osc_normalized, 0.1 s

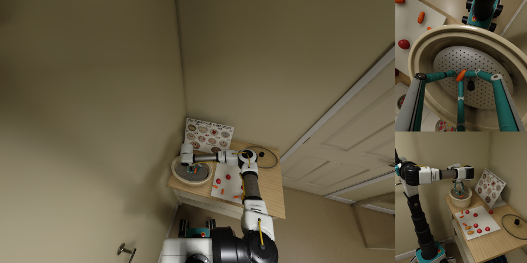R 499 20 112, -4 -16 -99, 24 96 -17, 24, tips 0 -22 199, 15 8 199, -14 8 199. Base. Camera 52 -4 1194, 61 0 -79, 0 -100 0

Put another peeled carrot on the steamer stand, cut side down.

[-0.051, -0.080, 0.078, 0.021, 0.010, 0.094, 0.66, 0.000, 0.000, 0.000, 0.000, 0.000, 0.000, 0.000, 0.000, 0.000, 0.000, 0.000, 0.000]
